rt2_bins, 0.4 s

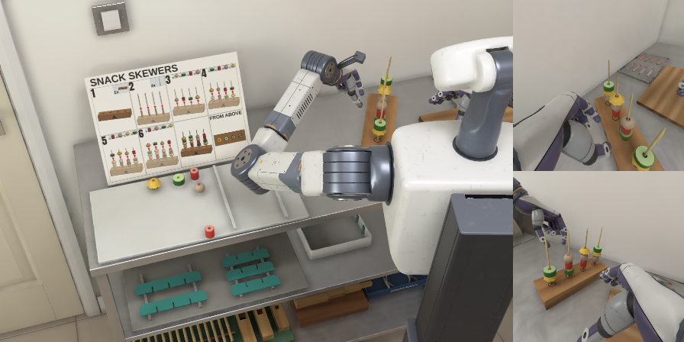R 536 -93 153, -3 48 -88, 94 32 14, 96, tips 15 -12 123, 21 106 124, 4 106 125, -13 107 122, -28 104 102. L 610 129 155, -9 -49 -86, -98 19 0, 22, tips 15 -21 125, 15 -73 125, 7 -43 74, -10 -40 66, -21 -39 59. Base. Camera -840 372 1261, 72 3 -69, 2 -100 -1

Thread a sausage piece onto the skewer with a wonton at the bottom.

0 128 128 128 128 128 128 0 128 128 128 128 128 128 128 128 128 128 128 128 128 128 128 123 139 129 128 128 128 196 128 128 128 128 128 128 128 128 128 128 128 128 128 128 128 128 128 128
